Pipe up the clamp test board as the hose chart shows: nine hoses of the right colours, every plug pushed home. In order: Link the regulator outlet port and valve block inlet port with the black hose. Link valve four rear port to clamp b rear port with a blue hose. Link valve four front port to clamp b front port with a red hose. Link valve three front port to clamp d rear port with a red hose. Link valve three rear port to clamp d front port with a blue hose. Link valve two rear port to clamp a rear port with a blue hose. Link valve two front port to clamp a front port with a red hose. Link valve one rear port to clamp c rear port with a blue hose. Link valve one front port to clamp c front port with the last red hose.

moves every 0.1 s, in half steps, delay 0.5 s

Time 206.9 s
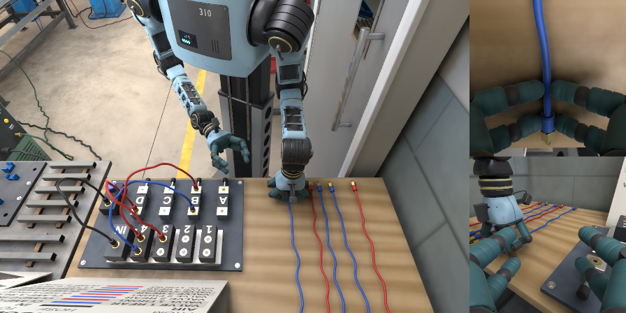C550 R490663382553503415415500447060t518462631i519538631m481538631r481462631e425640493 L529687364500600500400500505002t519509608i519490608m481487608r481514608e536636440

Lm500510493
Li500511493
hold
hold
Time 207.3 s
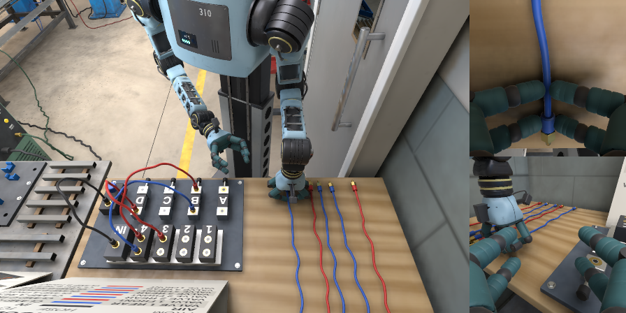C550 R490663382553503415415500447060t518462631i519538631m481538631r481462631e425640493 L529687364500600500400500505002t519508608i519490607m481488607r481513607e536635440

L501488496500500500500
L500468486
L498444464494500501500
L495430445490502500500
L494420422483502500500e510522434
L494414408476504503500
L498408396468504504500
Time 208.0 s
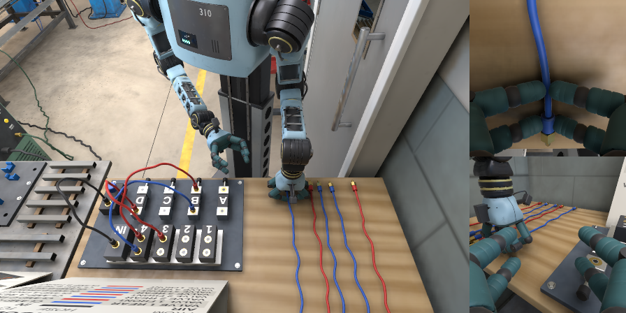C550 R490663382553503415415500447060t518462631i519538631m481538631r481462631e425640493 L529687364500600500400500505001t519508608i519491607m481489607r481512607e536636440

L501406395462506505500
L504402397459508506500
L506396404457512506500
L512392410454514507500
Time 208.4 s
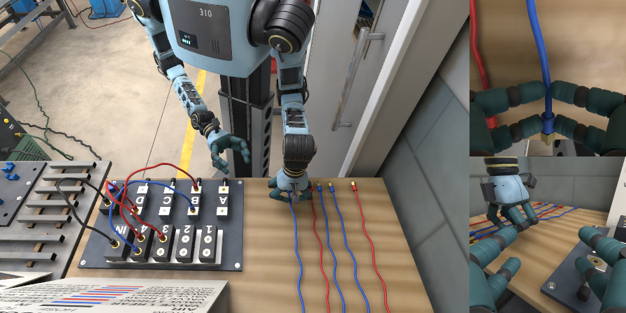C550 R490663382553503415415500447060t518462631i519538631m481538631r481462631e425640493 L529679357499600496400499505001t519508608i519491607m481489607r481512607e536638432

L514388417453516508500e516500443
L518386427453518508500
L520382433455522508500
L520382443457524506500t500493495
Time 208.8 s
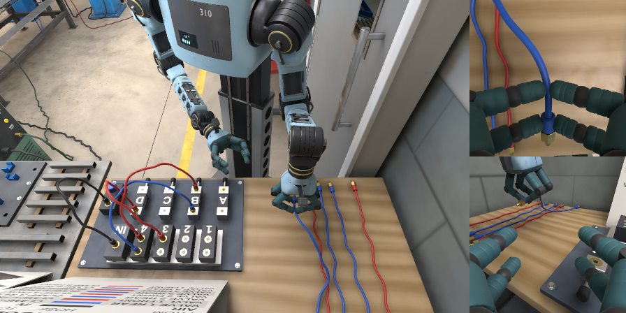C550 R490663381553503415415500447060t518462631i519538631m481538631r481462631e425640493 L529663339497598478400498508001t519508608i519491607m481489607r481512607e537641419

L521386453459526503500
L519396467463526501500
L516406477468526500500
L514418488473524500500e523486465
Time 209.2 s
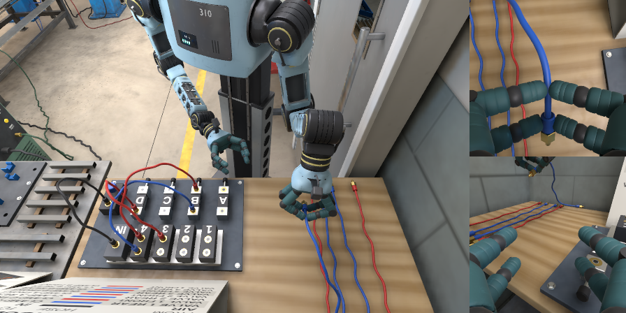C550 R490663381553503415415500447060t518462631i519538631m481538631r481462631e425640493 L531644323489588454402497517000t519508608i519492607m481489607r481512607e539642408

L512426494474524499500e536482477
L510430500475524497500e548480487
L508430506476526495500e556476493
L505430511477528494500e556474493
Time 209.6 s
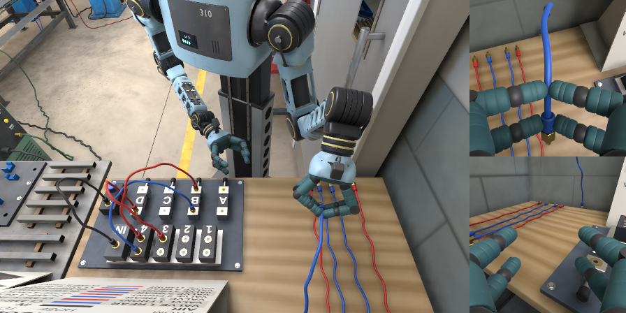C550 R490663381553503415415500447060t518462631i519538631m481538631r481462631e425640493 L534622312478573435406501533000t519508608i519492607m481489607r481512607e542640398

L502430514476530493500e544476490
L499430522474534492500e535478488
L495430528471540489500e538478495
L488432538469544488500e535480495
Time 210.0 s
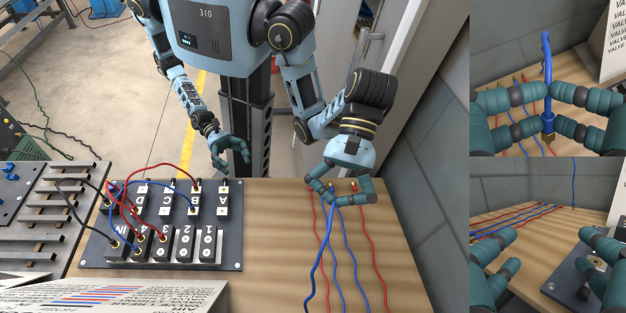C550 R490663381553503415415500447060t518462631i519538631m481538631r481462631e425640493 L536609310468563429412508546000t519508608i519492607m481489607r481512607e548637393

L483438544469546488500e535480503
L478444548470548491500e528484505
L473452552470548491500e517490504
L469462554470548494500
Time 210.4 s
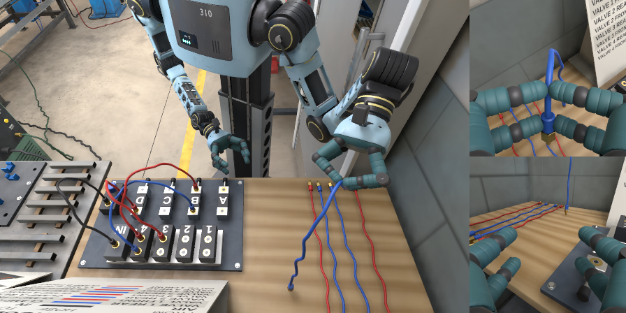C550 R490663381553503415415500447060t518462631i519538631m481538631r481462631e425640493 L537598311460555427420517557000t519508608i519492607m481489607r481512607e556632391

L466468555472546495500e501500506
L464476555472546498500e505502513
L461480556474546499500e501504513
L461486556474544502500
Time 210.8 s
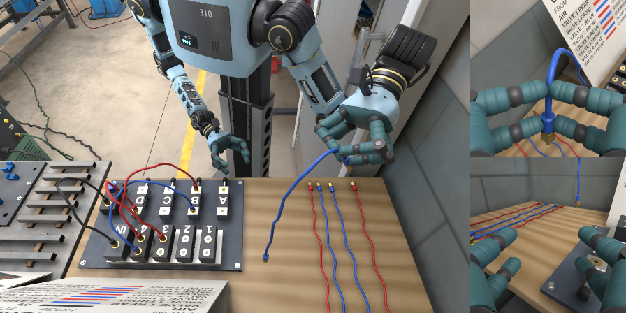C550 R490663381553503415415500447060t518462631i519538631m481538631r481462631e425640493 L535586319443545431441535572000t519508608i519492607m481489607r481512607e562629391

L460488553476542503500
R499500502 L459492547478538504500
L462496544482536505500
L465498539484532506500e489510509
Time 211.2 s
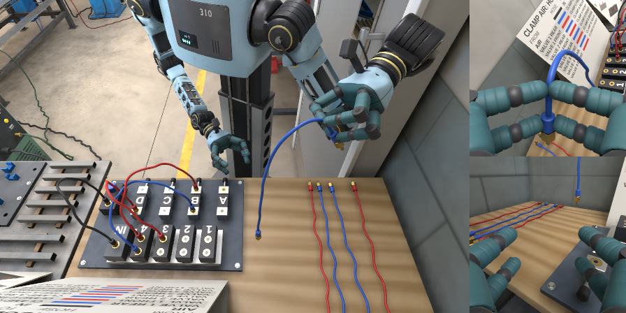C550 R490663381553503415415500447060t518462631i519538631m481538631r481462631e425640493 L530580327429538440460549578000t519508608i519492607m481489607r481512607e563628392

L467500536487530505500e499506519
L471500531488526506500e500506517
L475500529489524505500e492508511
L476500527491520506500e487510505
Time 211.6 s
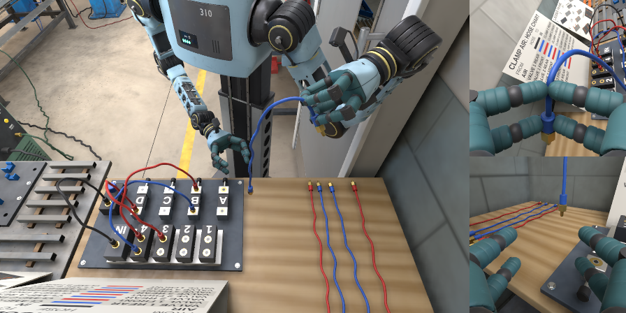C550 R490663381553503415415500447060t518462631i519538631m481538631r481462631e425640493 L522577337415529456482562577000t519508608i519492607m481489607r481512607e561630393

L475500524491520506500
L483500517
hold
hold
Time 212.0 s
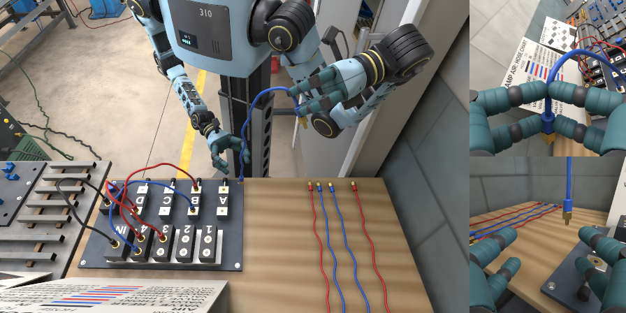C550 R490663381553503415415500447060t518462631i519538631m481538631r481462631e425640493 L516577343407523470493568573000t519508608i519492607m481489607r481512607e559632395

hold
hold
hold
hold
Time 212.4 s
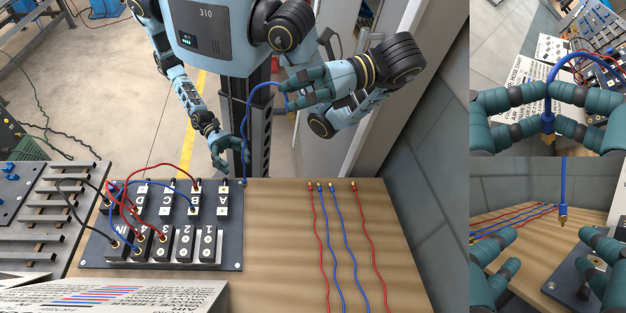C550 R490663381553503415415500447060t518462631i519538631m481538631r481462631e425640493 L513577347404518479499572570000t519508608i519493607m481489607r481512607e557633395

hold
hold
hold
hold
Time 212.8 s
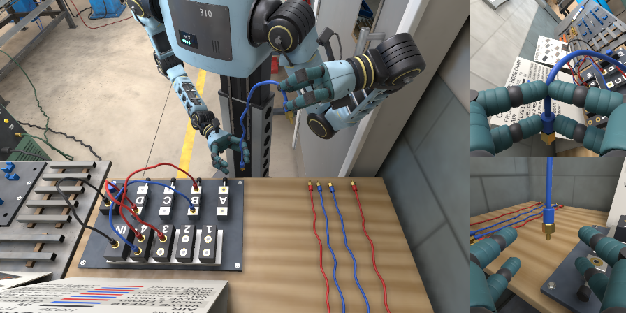C550 R490663381553503415415500447060t518462631i519538631m481538631r481462631e425640493 L513577348404518480499572570000t519508608i519493607m481489607r481512607e557633395

hold
hold
hold
hold
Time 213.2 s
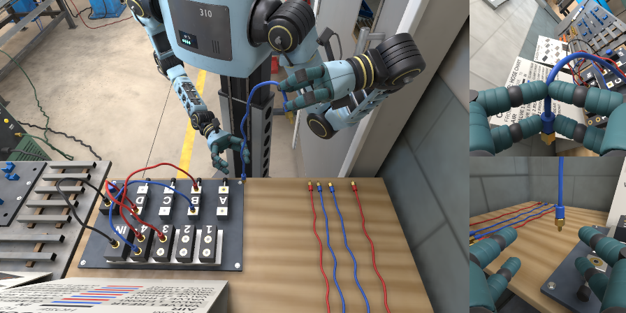C550 R490663381553503415415500447060t518462631i519538631m481538631r481462631e425640493 L512577348404518480499572570000t519508608i519493607m481489607r481512607e557633395

hold
hold
hold
hold
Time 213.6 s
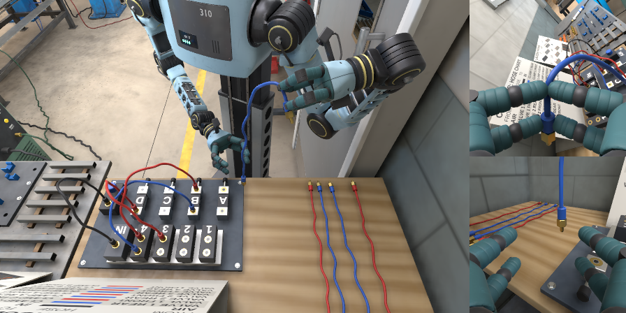C550 R490663381553503415415500447060t518462631i519538631m481538631r481462631e425640493 L513577348404518480499572570000t519508608i519493607m481489607r481512607e557633395

hold
hold
Lr500489493
hold
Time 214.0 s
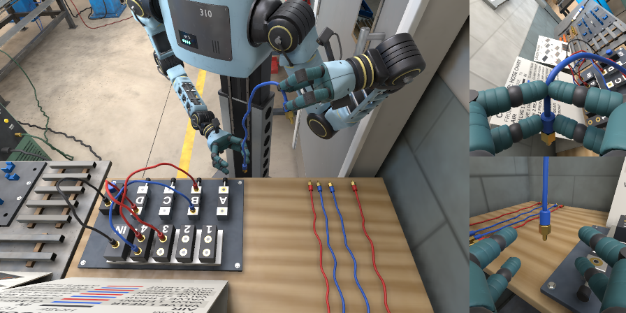C550 R490663381553503415415500447060t518462631i519538631m481538631r481462631e425640493 L513577348404518480499572570000t519508608i519493607m481489607r481512607e557633395

hold
Lt500493495
Lm500510493
hold
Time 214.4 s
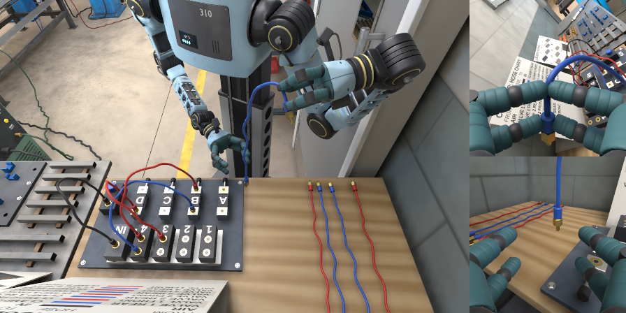C550 R490663381553503415415500447060t518462631i519538631m481538631r481462631e425640493 L512577348404518480499572570000t519508608i519493607m481489607r481512607e557633395

hold
hold
hold
hold
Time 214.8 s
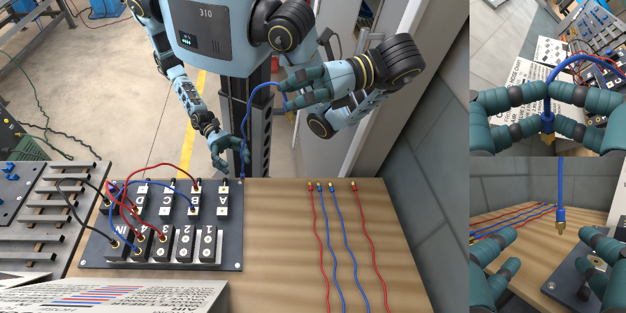C550 R490663381553503415415500447060t518462631i519538631m481538631r481462631e425640493 L512577348404518480499572570000t519508608i519493607m481489607r481512607e557633395

hold
hold
hold
hold
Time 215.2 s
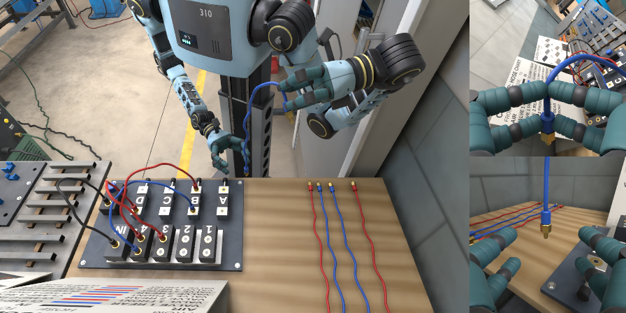C550 R490663381553503415415500447060t518462631i519538631m481538631r481462631e425640493 L513577348404518480499572570000t519507608i519493607m481489607r481512607e557633395

hold
hold
hold
hold
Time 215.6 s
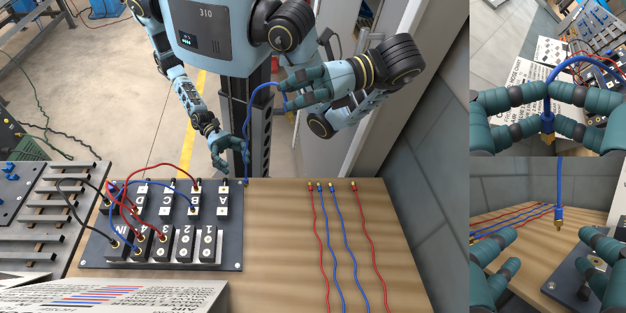C550 R490663381553503415415500447060t518462631i519538631m481538631r481462631e425640493 L513577348404518480499572570000t519507608i519493607m481489607r481512607e557633395

hold
hold
hold
hold
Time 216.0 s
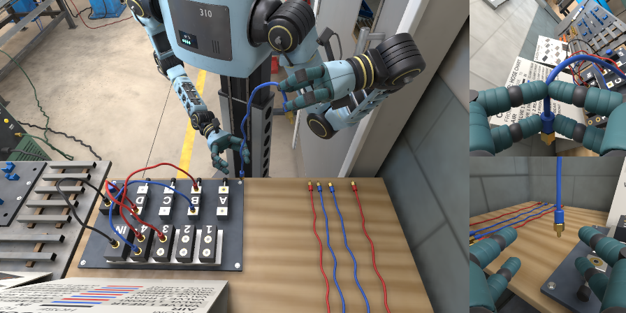C550 R490663381553503415415500447060t518462631i519538631m481538631r481462631e425640493 L512577348404518480499572570000t519507608i519493607m481489607r481512607e557633395

hold
hold
hold
hold
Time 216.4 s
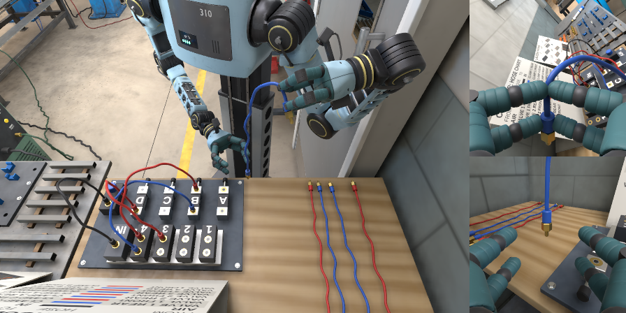C550 R490663381553503415415500447060t518462631i519538631m481538631r481462631e425640493 L513577348404518480499572570000t519507608i519493607m481489607r481512607e557633395

hold
hold
hold
hold
